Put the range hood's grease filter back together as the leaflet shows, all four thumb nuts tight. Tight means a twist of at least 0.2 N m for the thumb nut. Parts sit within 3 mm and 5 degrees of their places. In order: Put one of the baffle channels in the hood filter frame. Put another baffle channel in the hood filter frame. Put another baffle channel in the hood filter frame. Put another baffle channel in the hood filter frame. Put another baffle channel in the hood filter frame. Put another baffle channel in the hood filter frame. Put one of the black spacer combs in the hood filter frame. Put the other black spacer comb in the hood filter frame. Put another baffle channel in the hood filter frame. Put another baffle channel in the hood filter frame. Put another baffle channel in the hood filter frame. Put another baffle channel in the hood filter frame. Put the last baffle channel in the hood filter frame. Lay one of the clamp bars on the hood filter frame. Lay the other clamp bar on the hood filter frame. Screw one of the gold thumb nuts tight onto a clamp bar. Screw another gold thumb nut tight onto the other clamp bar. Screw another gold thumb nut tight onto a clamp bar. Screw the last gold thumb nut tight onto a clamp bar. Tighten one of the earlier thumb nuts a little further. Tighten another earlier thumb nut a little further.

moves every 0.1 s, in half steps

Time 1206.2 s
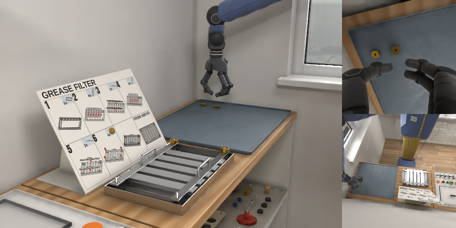C516 R547603685500600500571500430026t500475658i515524660m485523660e637471639

R517520535502500499500e483524500
R506520513
R501512502
R501502497
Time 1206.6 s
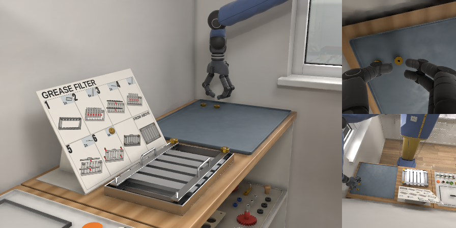C516 R550607690500600500571500430026t500475658i515524660m485523660e635474638

hold
hold
hold
hold
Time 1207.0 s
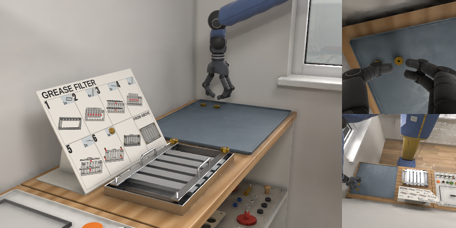C516 R550607690500600500571500430026t500475658i515524660m485523660e636474638

R499512498t500497500i500503500m500503500
R497526499
R499532498
R498530497
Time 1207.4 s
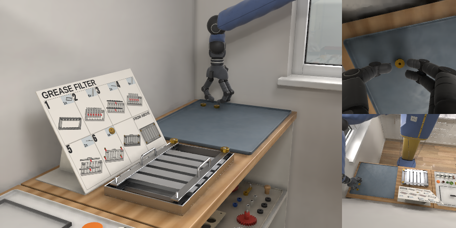C516 R549613691501600500571500430031t500472659i515526661m485526660e633477638

R502524496
R502514496
R502504496
R501500497
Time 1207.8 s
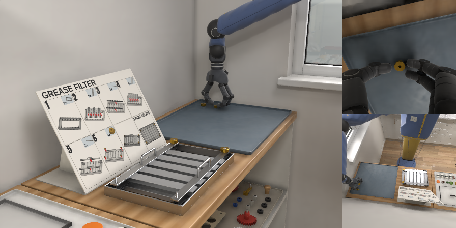C516 R549617691500600500571500430032t500472659i515526661m485526660e633480638

hold
hold
Rt500506500i500495500m500495500
Rt500507500
Ri500494500m500495500
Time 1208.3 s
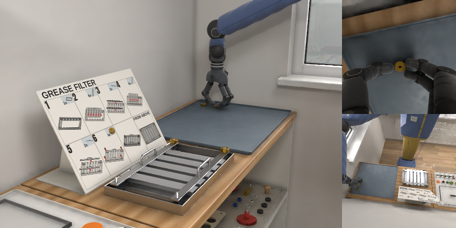C516 R549617691500600500571500430022t500477659i515523661m485522660e632480638

Rt500503500i500494500m500494500
Rt500502500i500494500m500495500
Rt500502500i500494500m500494500
Rt500503500i500494500m500494500
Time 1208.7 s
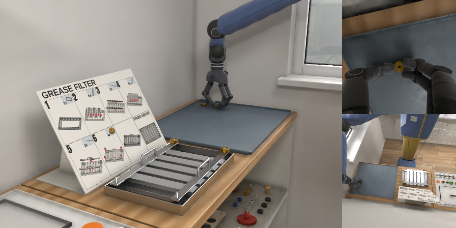C516 R549617691500600500571500430016t500479659i515517661m485517661e632480638

Rt500500499i500498499m500499499
Rt500502497i500497497m500497497
Rt500505496i500496496m500496496
R501492497
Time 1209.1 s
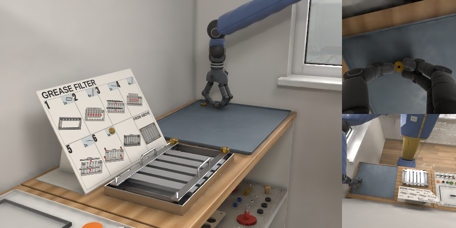C516 R549617691500600500571500430016t500479658i515517660m485517660e632480638

R502468496t500507498i500494498m500495498
R500442493500498500500
R491424472500492500500
R481418448500486500500t500506497i500494497e504456499
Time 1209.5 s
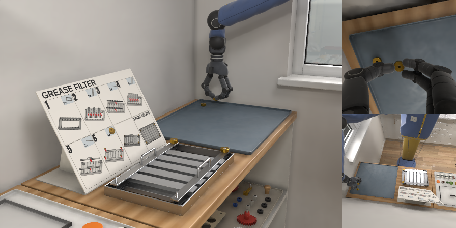C516 R548605687500600500574500433015t500479659i515517661m485517660e636474638

R469436424500476500500e499460498
R462460407499468498500e485476496
R459480402499466498500e474484494
R459490402499464498500
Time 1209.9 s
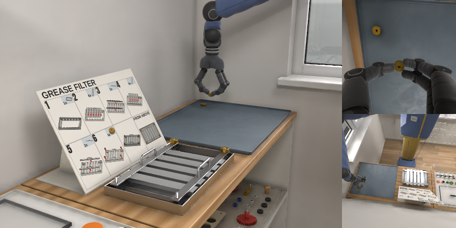C516 R539598668500600501588500452015t500479659i515517661m485517660e636466638

R461494405497462499500
R463496409498462501500
R466496412500462500500
R467496413500462500500e459492490
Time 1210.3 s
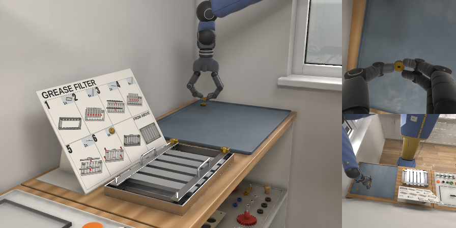C516 R531598648500600501598500479015t500479659i515517661m485517660e630464637

R466496416498462501500
R467496421497464499500
R470496421499462498500
R470498426500462500500
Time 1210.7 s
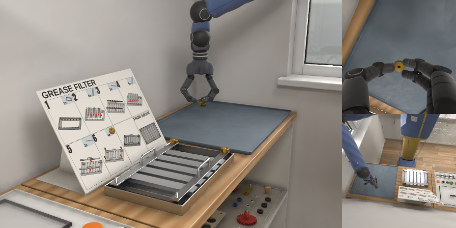C516 R524598631500600500600500508015t500479659i515517661m485517660e622461634

R469496424498462501500e455492485
R472496424498464501500
R472496427500464500500
R472496427500462500500
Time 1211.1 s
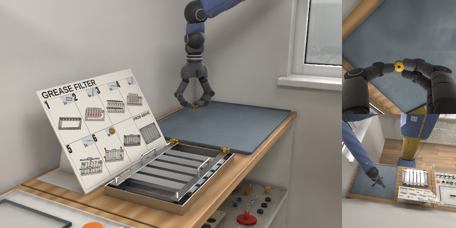C516 R517598615500600500593500536015t500479659i515517661m485517660e613459631

R470496428500462500500
R473498429500464500500
R473498429498462501500e450494476
R473496429498462501500
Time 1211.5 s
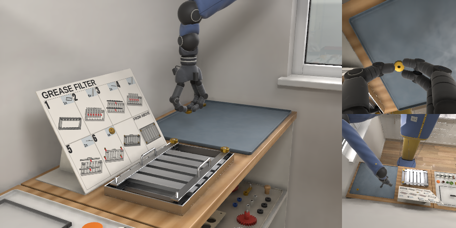C516 R511598600500600500579500562015t500479659i515517661m485517660e603457626

R472494427500462500500
R473496429500464500500
R471496430500464500500
R472498432500462500500
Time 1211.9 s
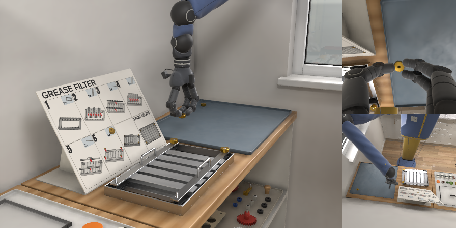C516 R504598585500600500558500581015t500479659i515517661m485517660e592455621

R472498427500462500500
R472496427500462500500
R472496427498462501500e448494463
R472496427498464501500
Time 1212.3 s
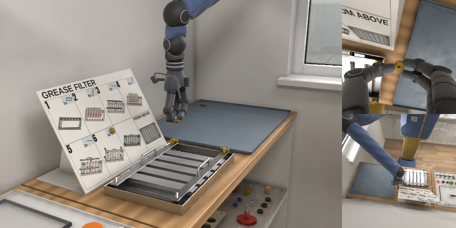C516 R498598569500600500532500595015t500479659i515517661m485517660e581453613

R472496427500464500500
R472496427500464500500
R469496424500462500500
R468498422500462500500
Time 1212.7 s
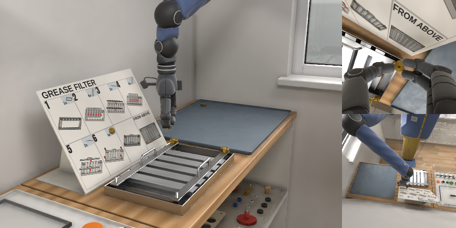C516 R492598555500600500507500600015t500479659i515517661m485517660e569451604

R468498422500462500500
R469496420500462500500e447492444
R468496418500464500500
R465496415500464500500
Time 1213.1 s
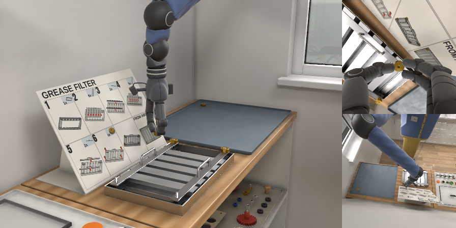C516 R483598536500600500475500597015t500479659i515517661m485517660e557449591

R464498413498462501500
R463498409498462501500
R461498405501464502500
R461498401501464502500
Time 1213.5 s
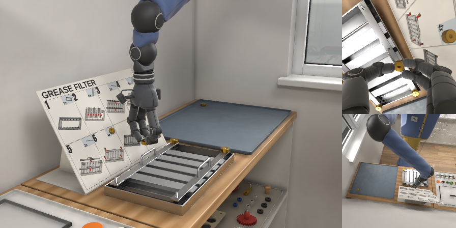C516 R475598516500600500449500586015t500479659i515517661m485517660e546449576

R459496399500464500500
R458498398500468500500
R461500401500478500500
R463504404501488502500
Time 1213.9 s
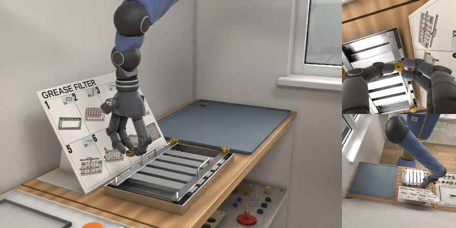C516 R467598497501600500433500574015t500479659i515517661m485517660e535450557

R466510416
R473516433
R484520460498500501500
R495522482
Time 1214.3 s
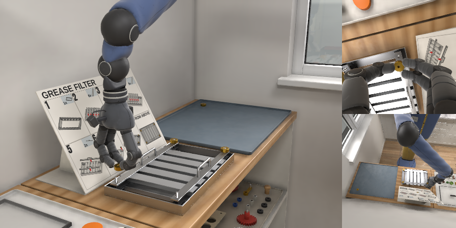C516 R460602482500600500431500573015t500479659i515517661m485517660e529455544

R501512497
hold
hold
R502498499
hold
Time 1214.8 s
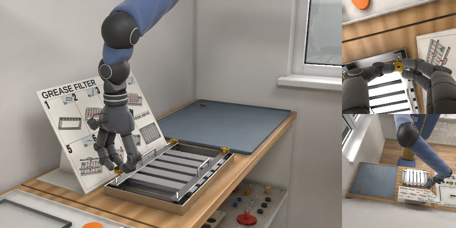C516 R460604482500600500431500573015t500479659i515517661m485517660e529457544

hold
hold
R503498501
hold
R502498499
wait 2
R501498497
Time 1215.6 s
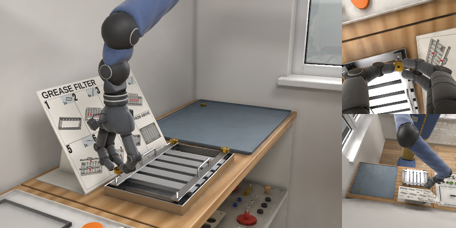C516 R460604482500600500431500573015t500479659i515517661m485517660e529457544

R498498494
R496498491
R496500488
R496500488
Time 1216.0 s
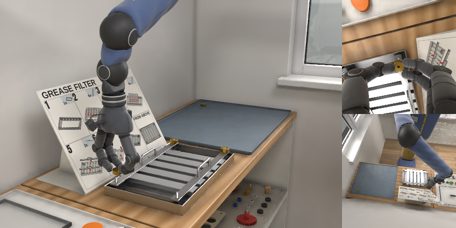C516 R459604481500600500431500573015t500479659i515517661m485517660e528457542

R496500491
R495502493
R499506496
R502506499
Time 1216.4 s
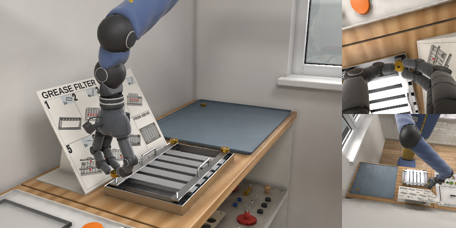C516 R458605479500600500431500573015t500479659i515517661m485517660e527459541

R503506501
R502506499
R502506499
R502506499
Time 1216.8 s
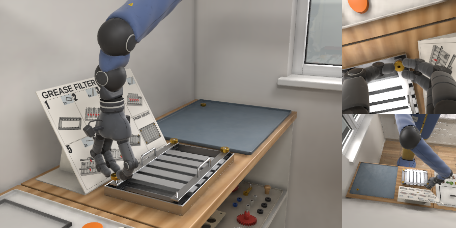C516 R458607479500600500431500573015t500479659i515517661m485517660e527460541

R502506499
R502506499
R502498499
hold
hold
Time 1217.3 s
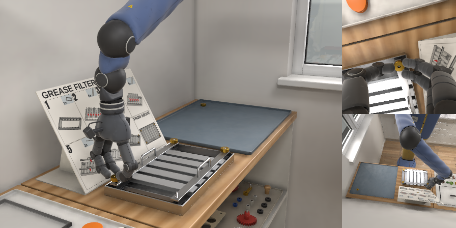C516 R458608479500600500431500573015t500479659i515517661m485517660e527461540

hold
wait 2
R504498499500544500500
R504496499500588500500t500508496i500493496m500495498
R503496501500602500500
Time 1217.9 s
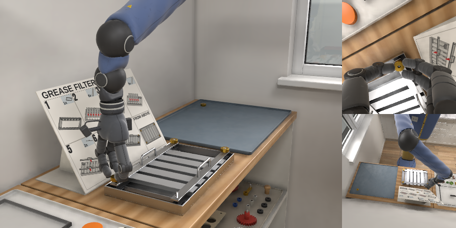C516 R458608479500600500450500587015t500479659i515517661m485517661e528465544

R503496498501604502500
R503496498501606502500
R503496498500604500500
R502496499500602500500
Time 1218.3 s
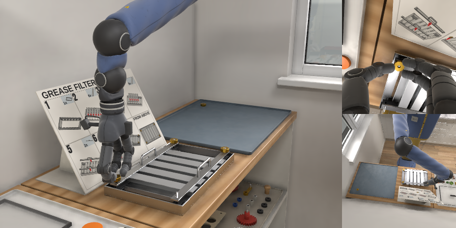C516 R458608479500600500536500593015t500479659i515517661m485517661e529476549

R502496499500600500500
R503496498501598502500
R503496498501600502500
R502496499500598500500
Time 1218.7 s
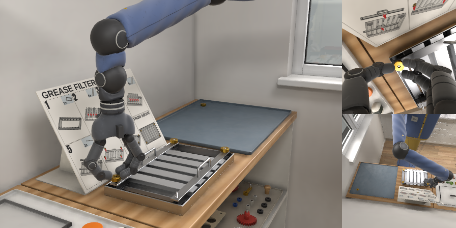C516 R458608479500600500586500551015t500479659i515517661m485517661e530486552

R502496499500598500500
R502496499500598500500
R502496499500598500500
R502496499500598500500
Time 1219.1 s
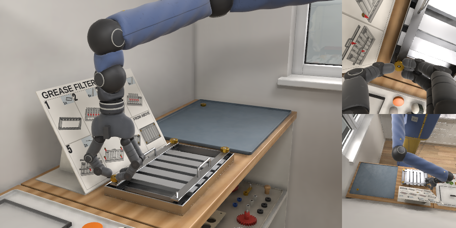C516 R458608479500600500598500478015t500479659i515517661m485517661e532495553

R502496499501600502500
R502496499501600502500
R502496499500598500500
R502496499500598500500
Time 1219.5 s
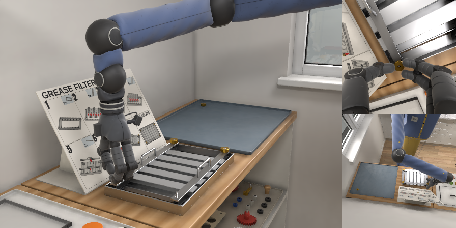C516 R458608479500600500547500412015t500479659i515517661m485517661e533503554

R502496499500596500500e503518498
R502496499500594500500e502506499
R502496499501594502500e498500497
R502496499501594502500e499500498
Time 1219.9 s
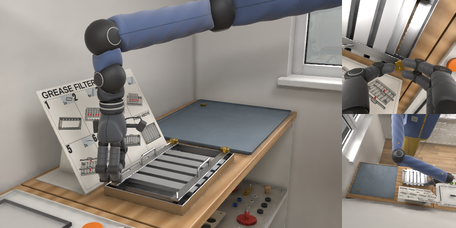C516 R458608479500600500476500403015t500479659i515517661m485517661e533505554

R502496499500594500500e501504497
R502496499498594501500e499502498
R502496499498594501500e500502500
R502496499500594500500e498498497
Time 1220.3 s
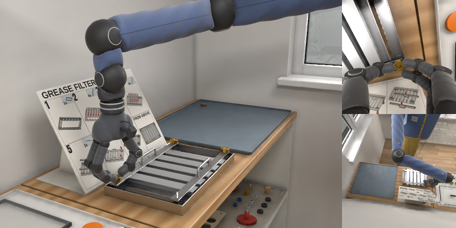C516 R459608479500600500418500443015t500479659i515517661m485517661e534505554

R500496500500594500500e498500497
R502494499500594500500e499500498
R502494499500596500500e501504497
R502496499501594502500e501504497
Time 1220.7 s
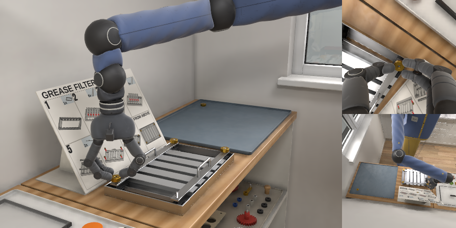C516 R459608479501600500401501512015t500479659i515517661m485517661e534505554

R502496499501580502500e500498500
R500494500498546501500
R500494500500514500500
hold
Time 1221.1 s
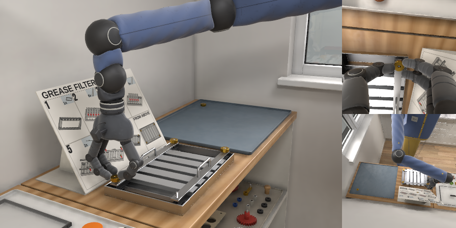C516 R459608479500600500412500548015t500479659i515517661m485517661e533505554

hold
R502498499t500505497i500495498m500497499e500494500
R502500499500494500500t500501499i500499499m500499499e494474499
R502500499500462500500t500499500i500501500m500501500e492460498
